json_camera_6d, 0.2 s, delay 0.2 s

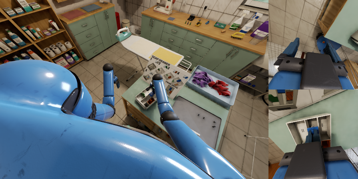R 200 17 893, 9 46 88, 66 64 -40, 7. L -198 -46 873, 0 52 86, 89 39 -23, 94. Base. Camera 861, 0 -52 -86
{"right": {"position": [0.200, 0.017, 0.893], "rotation": [0.750, -0.616, 0.243, 0.655, 0.640, -0.401], "gripper": 0.007}, "left": {"position": [-0.198, -0.046, 0.873], "rotation": [0.450, -0.765, 0.461, 0.893, 0.385, -0.233], "gripper": 0.094}, "base": [0.000, 0.000, 0.000]}

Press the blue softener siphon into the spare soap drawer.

{"right": {"position": [0.199, 0.023, 0.904], "rotation": [0.749, -0.616, 0.242, 0.656, 0.640, -0.400], "gripper": 0.000}, "left": {"position": [-0.198, -0.046, 0.873], "rotation": [0.450, -0.765, 0.460, 0.893, 0.385, -0.233], "gripper": 0.094}, "base": [0.000, 0.000, 0.000]}
